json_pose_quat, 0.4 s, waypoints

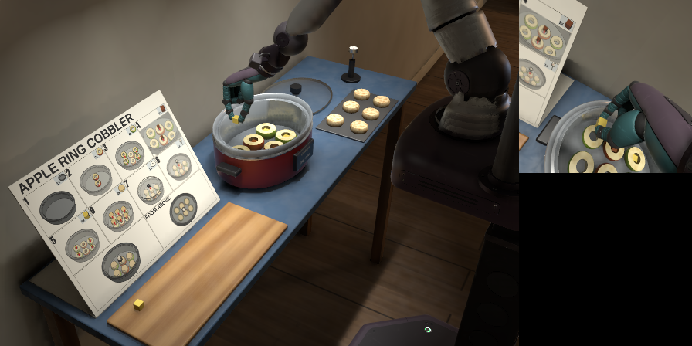R 574 72 173, -2 21 -98, 100 8 0, 3, tips 15 34 125, 16 60 126, 7 44 64, -10 41 57, -22 41 52. Base. Camera -172 1027 890, 47 -66 -59, -82 -57 -2
{"arm": {"position": [0.574, 0.072, 0.173], "rotation": [0.079, -0.674, -0.731, -0.070], "gripper": 0.003, "thumb": [0.015, 0.034, 0.125], "index": [0.016, 0.060, 0.126], "middle": [0.007, 0.044, 0.064], "ring": [-0.010, 0.041, 0.057], "little": [-0.022, 0.041, 0.052]}, "base": [0.000, 0.000, 0.000]}

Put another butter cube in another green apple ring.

{"arm": {"position": [0.583, 0.054, 0.097], "rotation": [0.078, -0.677, -0.729, -0.070], "gripper": 0.000, "thumb": [0.015, 0.042, 0.122], "index": [0.017, 0.053, 0.123], "ring": [-0.010, 0.041, 0.058], "little": [-0.021, 0.041, 0.052]}}
